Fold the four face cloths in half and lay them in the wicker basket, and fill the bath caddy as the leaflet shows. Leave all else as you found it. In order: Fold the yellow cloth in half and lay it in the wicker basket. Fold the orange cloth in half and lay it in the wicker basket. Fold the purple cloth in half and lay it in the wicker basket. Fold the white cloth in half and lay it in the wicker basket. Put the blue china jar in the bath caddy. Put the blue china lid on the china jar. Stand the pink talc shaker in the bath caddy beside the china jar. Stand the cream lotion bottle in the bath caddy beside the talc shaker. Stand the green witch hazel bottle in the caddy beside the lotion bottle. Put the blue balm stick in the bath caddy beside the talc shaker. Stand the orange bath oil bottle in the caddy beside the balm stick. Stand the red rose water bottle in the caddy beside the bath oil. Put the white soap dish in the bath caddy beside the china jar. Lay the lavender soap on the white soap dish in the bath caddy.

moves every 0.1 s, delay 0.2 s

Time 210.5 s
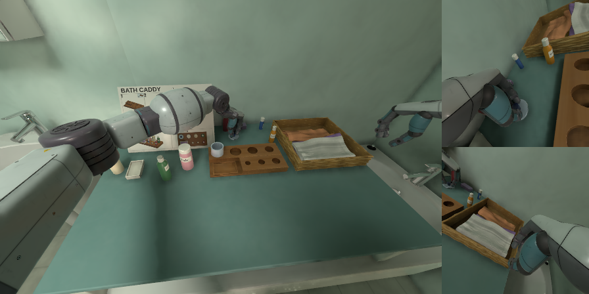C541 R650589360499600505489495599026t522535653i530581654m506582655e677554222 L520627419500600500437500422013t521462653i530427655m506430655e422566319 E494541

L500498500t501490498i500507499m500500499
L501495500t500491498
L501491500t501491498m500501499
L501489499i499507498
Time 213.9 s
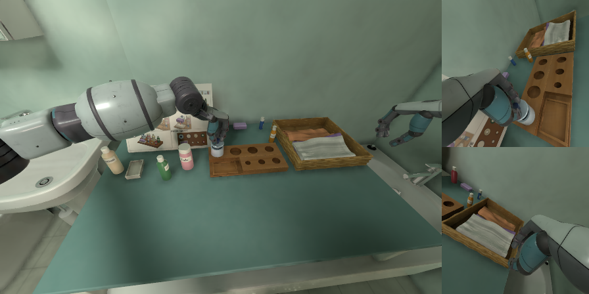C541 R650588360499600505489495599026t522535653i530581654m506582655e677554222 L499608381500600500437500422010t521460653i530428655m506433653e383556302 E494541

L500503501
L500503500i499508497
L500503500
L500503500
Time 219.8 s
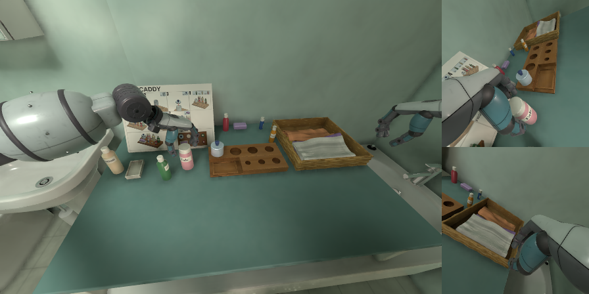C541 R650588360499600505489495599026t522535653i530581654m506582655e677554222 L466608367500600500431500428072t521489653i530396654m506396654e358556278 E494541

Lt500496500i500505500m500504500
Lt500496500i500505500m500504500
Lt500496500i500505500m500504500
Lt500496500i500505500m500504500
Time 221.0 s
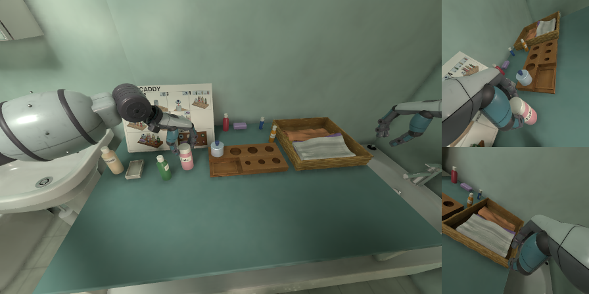C541 R650588360499600505489495599026t522535653i530581654m506582655e677554222 L466608367500600500431500428044t521475653i530412655m506410654e358556278 E494541

Lm500506500
hold
Lt500494499i500504499m500500499
Lt501487498i500508498m500501498
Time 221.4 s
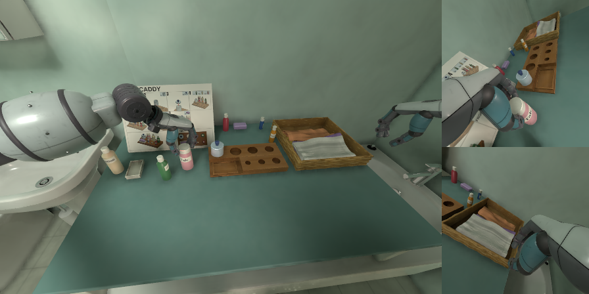C541 R650588360499600505489495599026t522535653i530581654m506582655e677554222 L466608367500600500431500428043t521477653i530411655m506416655e358556278 E494541

Lt501480497i500511498m500504498
Lt501482497i500510498m500506498
Li500511498
Lt501487497i500510498
Lt501489498i500508499m500505499
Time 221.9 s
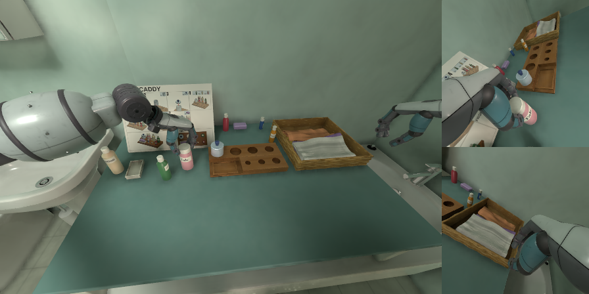C541 R650588360499600505489495599026t522535653i530581654m506582655e677554222 L466608367500600500431500428039t522473653i530412654m506416654e358556278 E494541

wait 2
L500497500
L500494501e500493501
L500489501
L500486500t500487498i499509498
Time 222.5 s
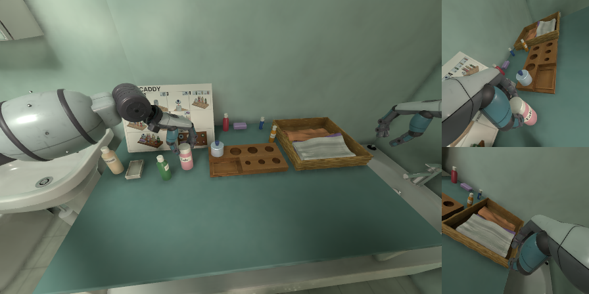C541 R650588360499600505489495599026t522535653i530581654m506582655e677554221 L466607367500600500431500428039t522474653i530413655m506416655e358556277 E494541

L500485499t500488498i499508498
L502484498t501486498i499509498
L510484494500498500500t501484497i500510498m500505498
L520484490500497500500t501482497i500511498m500506498
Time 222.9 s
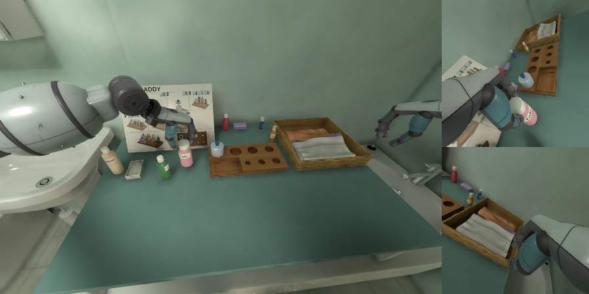C541 R650589360499600505489495599026t522535653i530581654m506582655e677554222 L466602367500600500431500428039t521474653i530413654m506416655e358554278 E494541

L530485487500496501500
L535487487500496501500i500511497e514492518
L537492490500497500500e517493520
L535496495500497500500
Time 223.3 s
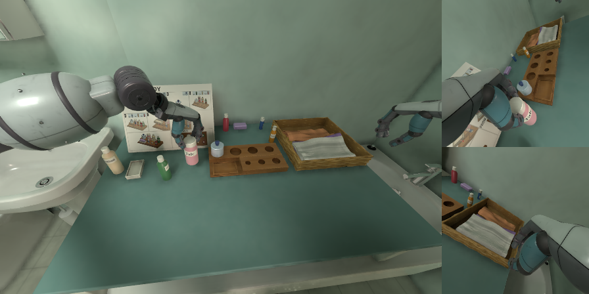C541 R650588360499600505489495599026t522535653i530581654m506582655e677554222 L473596364500600500434500425039t521474653i530413655m505416654e360551281 E494541

L535498498500497500500
L535497500500497500500
L535498500500497500500
L534498500500497500500e526497522
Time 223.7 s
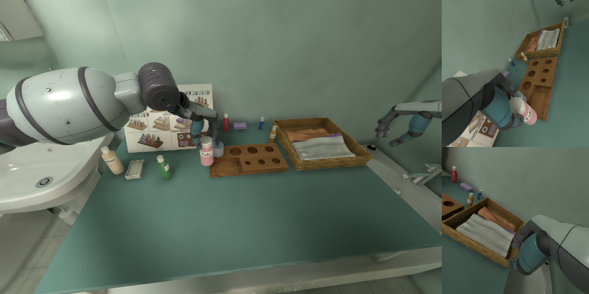C541 R650589360499600505489495599026t522535653i530581654m506582655e677554222 L491594361500600500438500422039t521474653i530413654m505416654e369550291 E494541

L532499502500497500500e524496520
L529499506e523497518
L527501515500498500500
L526501524501497500500
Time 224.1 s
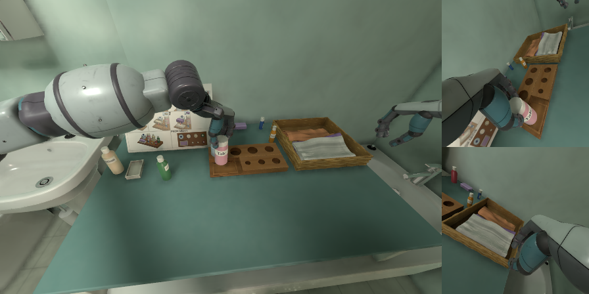C541 R650589360499600505489495599026t522535653i530581654m506582655e677554222 L503593361500600500441499419039t521474653i530413654m505416654e379549300 E494541

L524502531501497500500
L521502533500497500500
L515502529500497500500e522499512
L509504523501498500500e516500508
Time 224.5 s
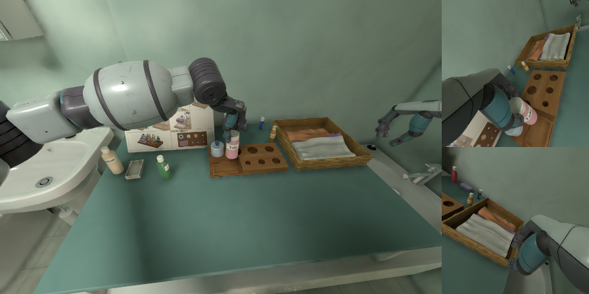C541 R650588360499600505489495599026t522535653i530581654m506582655e677554222 L514594371499600500444499417039t521474653i530413654m505416654e392549308 E494541

L503506516e508502504
L501509511
L500508508
L501506505
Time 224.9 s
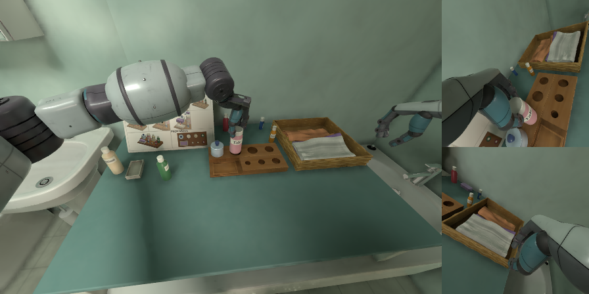C541 R650589360499600505489495599026t522535653i530581654m506582655e677554222 L519596381499600499446499416038t521474653i530413654m505416654e399550312 E494541

hold
L500501500501499500500
hold
hold
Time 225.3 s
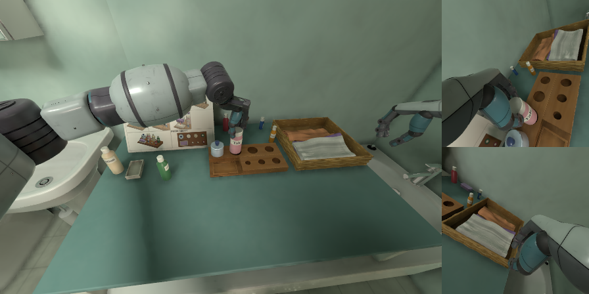C541 R650588360499600505489495599026t522535653i530581654m506582655e677554221 L519598383499600500447500415038t521474653i530413654m505416654e400551313 E494541

L501500500
L503501501
L502502501
L501503501
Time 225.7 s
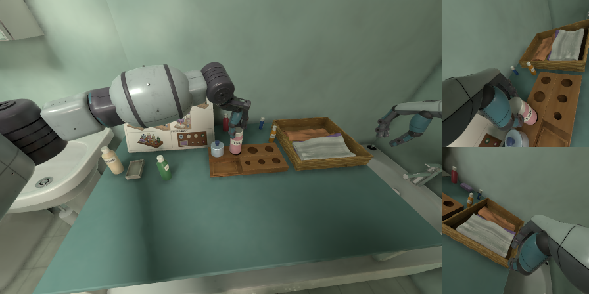C541 R650588360499600505489495599026t522535653i530581654m506582655e677554222 L519599383499600500447500415038t521474653i530413654m505416654e400551313 E494541

L500504501
L501504500
L501503500
L501502500
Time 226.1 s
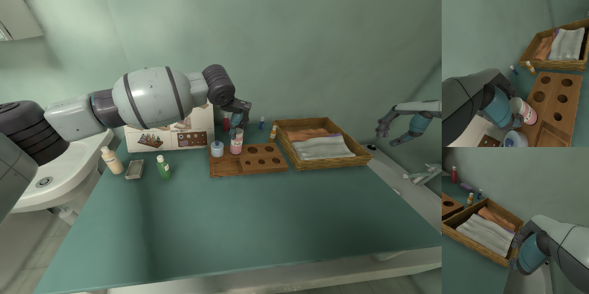C541 R650588360499600505489495599026t522535653i530581654m506582655e677554222 L519600384499600500447500415038t521474653i530413654m505416654e401552313 E494541

L500502500
L499503500
L500504500
L501505500
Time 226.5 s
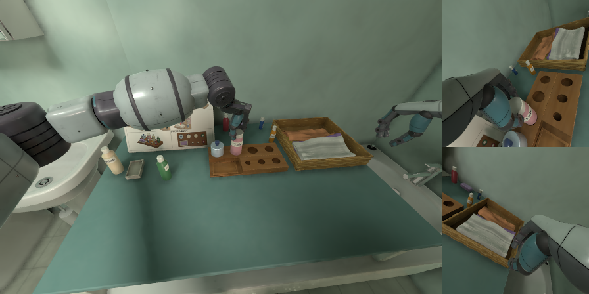C541 R650588360499600505489495599026t522535653i530581654m506582655e677554222 L520601384499600501447500415038t521474653i530413654m505416654e401553313 E494541

L501505500
L500505500
L499504500
L499504500
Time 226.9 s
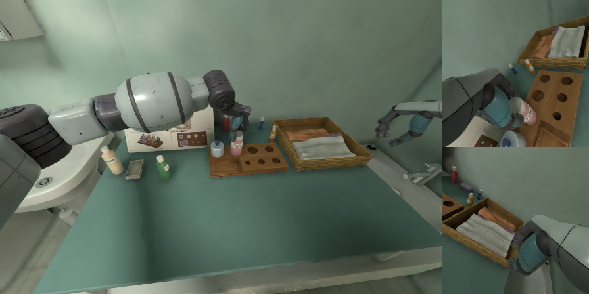C541 R650588360499600505489495599026t522535653i530581654m506582655e677554222 L520603384499600500447500415038t521474653i530413654m505416654e401554313 E494541

L500503500
L500503500
L500502500
L500502500
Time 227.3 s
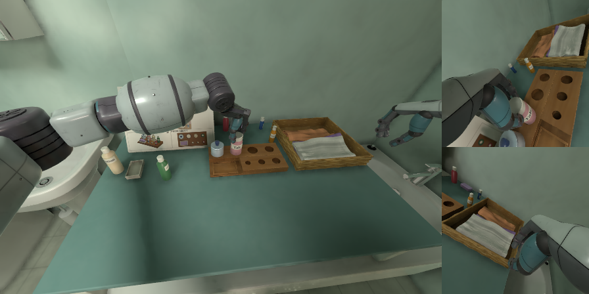C541 R650588360499600505489495599026t522535653i530581654m506582655e677554222 L520605384499600500447500415038t521474653i530413654m505416654e401555313 E494541

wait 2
Lt501487498i499508499m501504499
L500500500t500496500i500503500m500501500
Lt500501500i500499500m500499500
L500500500
Li500499500m500499500
L501498500t500501500i500499500m500499500
L501490500t500503500i500497500m500497500e500490501
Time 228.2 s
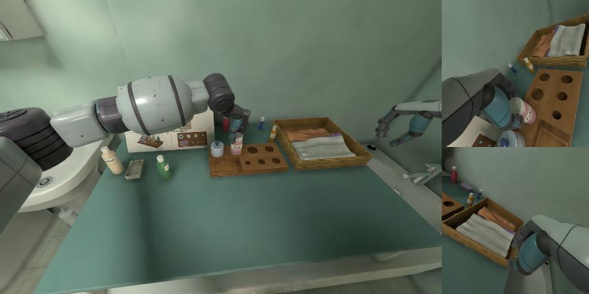C541 R650588360499600505489495599026t522535653i530581654m506582655e677554222 L520606384499600501447500415041t521475654i530412655m505415655e401556313 E494541

L502482501t500506500i500493500m500491500
L502484501t501509500i500490500m500488500
L501495500499500500500t501506500m500489500
Lt501503500i500496500
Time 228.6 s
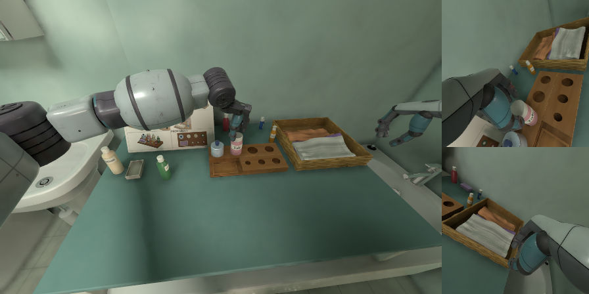C541 R650588360499600505489495599026t522535653i530581654m506582655e677554222 L520602384499600501447500415048t521478654i530408654m505412655e401553313 E494541

hold
L500499500t500495500i500502500m500503500
L500494499t500493500i500505500m500505500
L500489499m500505500
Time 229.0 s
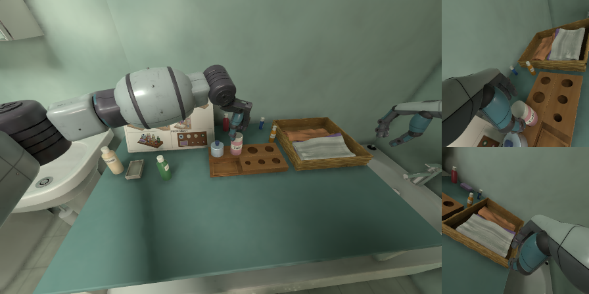C541 R650589360499600505489495599026t522535653i530581654m506582655e677554221 L520600384499600500447500415063t522484653i530401655m505401655e402552313 E494541

L500484500t500498500i500501500m500501500
L498481499t500493499i500504500m500503499
L491481496t500500499i500501500m500501500
L481484493500501500500t500494499i500505499m500503499
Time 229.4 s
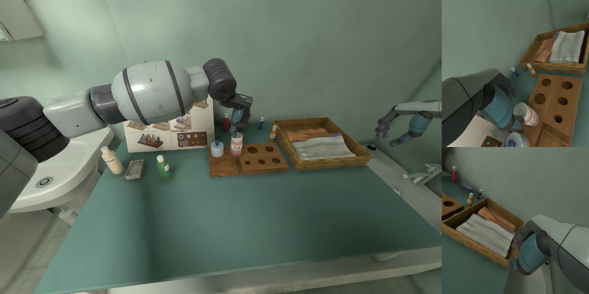C541 R650589360499600505489495599026t522535653i530581654m506582655e677554222 L520595384499600500447500415052t522478654i530405655m505405655e402550313 E494541

L467486491t500503500i499500500m501500500e470492485
L455486488i500499500e462492479
L450489488e459495475
L451494488e460498473
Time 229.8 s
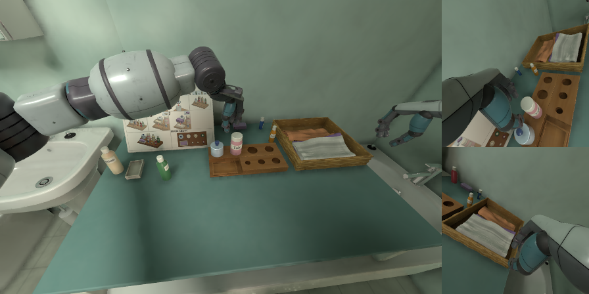C541 R650588360499600505489495599026t522535653i530581654m506582655e677554221 L510588381499600501447500415047t522475653i530408654m506407654e394547310 E494541

L454499490499501500500e463500473
L458501493m499500500e467501474
L459502493e471502475
L457501491e471502473
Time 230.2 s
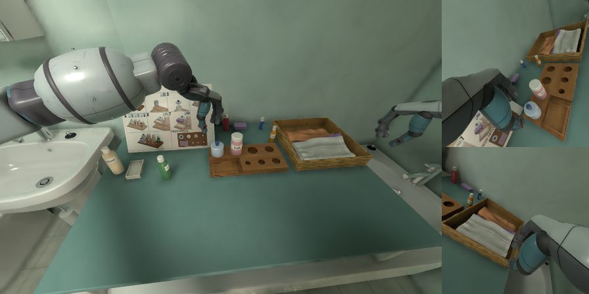C541 R650589360499600505489495599026t522535653i530581654m506582655e677554222 L490586376500600501446501416050t522477653i530407654m506407654e378546299 E494541

L457501490e469501470
L457500490e473500471
L458500492e473500470
L458499494
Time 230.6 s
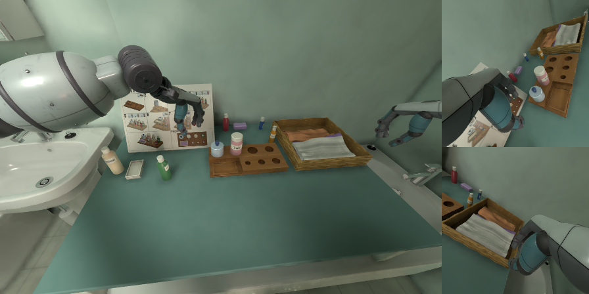C541 R650589360499600505489495599026t522535653i530581654m506582655e677554222 L472587372500600500446500416050t522477653i530407654m505407654e365547287 E494541

L457501495
L456499495
L456501494e481499471
L458501494500501500500e483498472
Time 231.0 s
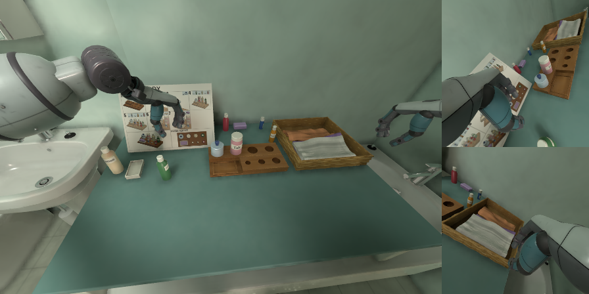C541 R650588360499600505489495599026t522535653i530581654m506582655e677554221 L454586369500600500446500416050t522477653i530407654m505407654e355547274 E494541

L459500495e484498472
L458500495e485499472
L457499495e486499472
L457499495e487499473
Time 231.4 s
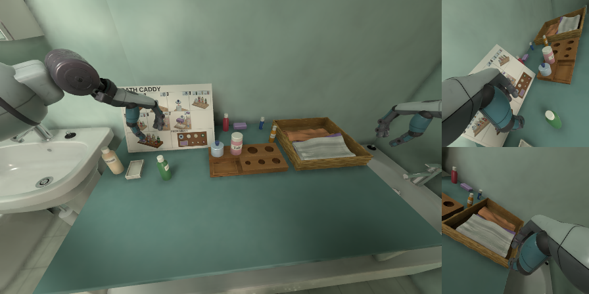C541 R650589360499600505489495599026t522535653i530581654m506582655e677555222 L436587367500600501445500417050t522477653i530407654m505407654e347547262 E494541

L456499495e488499473
L455500494e489499473
L453504494e490500473
L452510493499501500500e491502474
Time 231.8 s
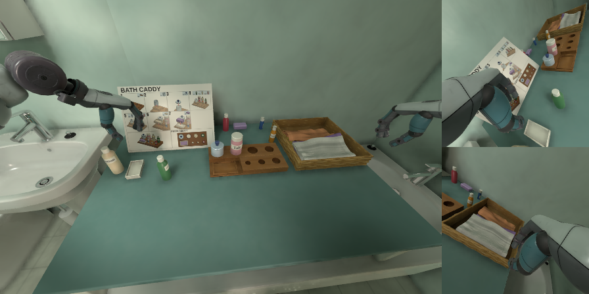C541 R650588360499600505489495599026t522535653i530581654m506582655e677555222 L417586364500600501445500417050t522477653i530407654m505407654e341547250 E494541

L455514495e493502478
L461517496
L474517497500500500500
L487515499
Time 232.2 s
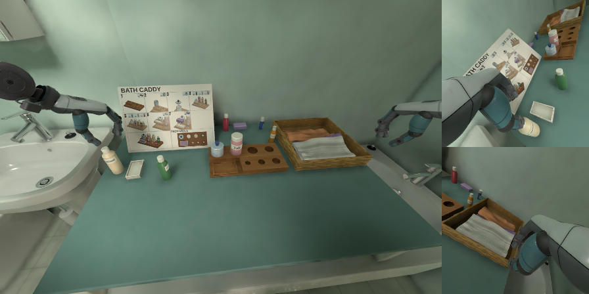C541 R650589360499600505489495599026t522535653i530581654m506582655e677554222 L398591362500600500444500417050t522477653i530407654m505407654e338547239 E494541

L495514499
L498515500
L499515500
L500516500
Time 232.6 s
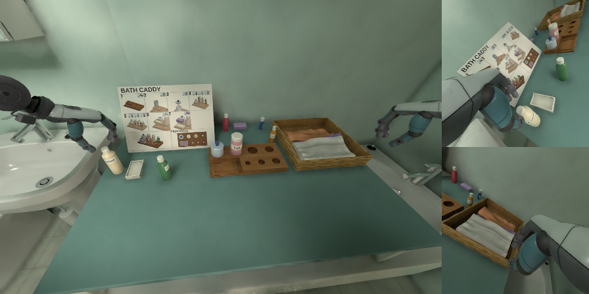C541 R650589360499600505489495599026t522535653i530581654m506582655e677554222 L392597361500600500444500417050t522477653i530407654m505407654e336549235 E494541

L500513500
L501509500
L500504500
hold
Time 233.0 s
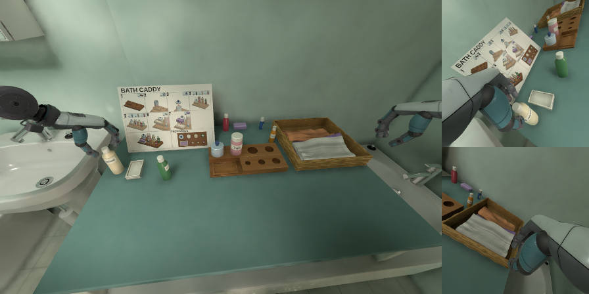C541 R650589360499600505489495599026t522535653i530581654m506582655e677554222 L392603361500600500444500417050t522477653i530407654m505407654e337550235 E494541

L500500500
hold
Lt500499500i500501500m500501500
L500499500t500496500i500504500m500504500
L499498500
Lt500496500i500504500m500504500
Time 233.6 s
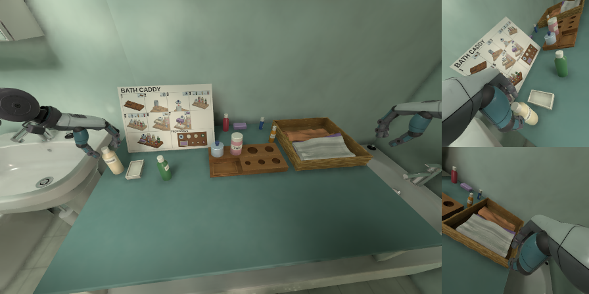C541 R650589360499600505489495599026t522535653i530581654m506582655e677554222 L392604361500600500444500417050t522477653i530407654m505407654e337551235 E494541

Lt500496500i500504500m500504500
Li500504500m500504500
Lt499497500i500504500m500504500
Lt499497500i500504500m500504500
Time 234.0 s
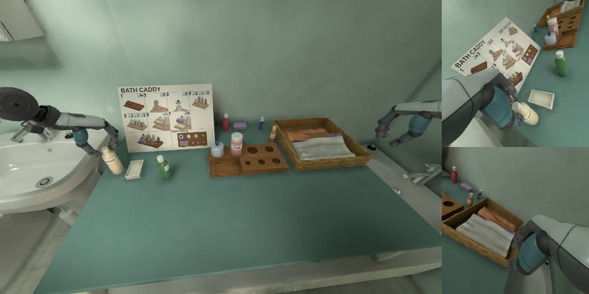C541 R650589360499600505489495599026t522535653i530581654m506582655e677554222 L392603361500600500444500417041t522473653i530412654m505412654e336550235 E494541

Lt500497500i500504500m500504500
Lt500496500i500504500m500504500
Lt500496500i500504500m500504500
Lt500496500i500504500m500504500
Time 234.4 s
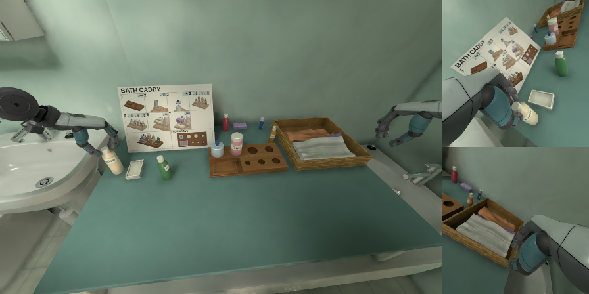C541 R650589360499600505489495599026t522535653i530581654m506582655e677554222 L392604361500600500444500417031t521469653i530417654m505418654e336550235 E494541

Lt500496500i500504500m500504500
Lt500496500i500504500m500504500
Lt500496500i500504500m500504500
Lt500501500i500505500m500504500
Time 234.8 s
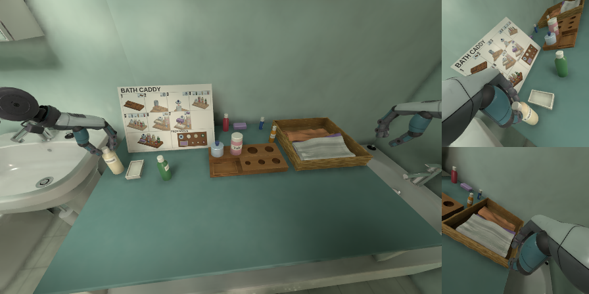C541 R650589360499600505489495599026t522535653i530581654m506582655e677554222 L392604361500600500444500417022t522465653i530422654m505423654e336550235 E494541

Li500499500m500504500
Li500499500m500504500
Lm500505500
Lm500505500
